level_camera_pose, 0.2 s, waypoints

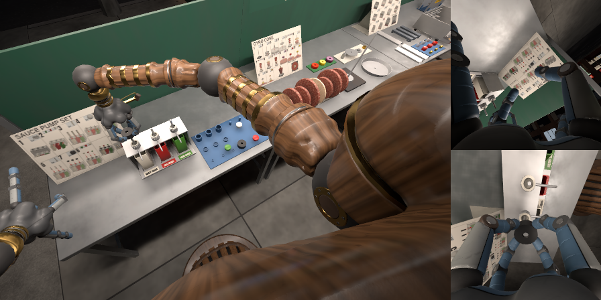R -433 695 512, 1 100 -1, -15 0 -99, 45, tips 0 -31 179, 32 0 178, 0 33 179, -33 0 178. L -637 691 192, -38 66 65, -86 0 -50, 57, tips 0 39 179, 146 0 158, 0 -38 179, -145 0 158. Base. Camera 1773, 0 86 52, 100 0 0
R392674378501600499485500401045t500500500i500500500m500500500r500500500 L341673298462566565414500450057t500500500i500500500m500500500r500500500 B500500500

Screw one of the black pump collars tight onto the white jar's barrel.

R391676378500600500484500401030t500512495i488500495m500483492r513500494 L341673298462566565414500450058r499500500
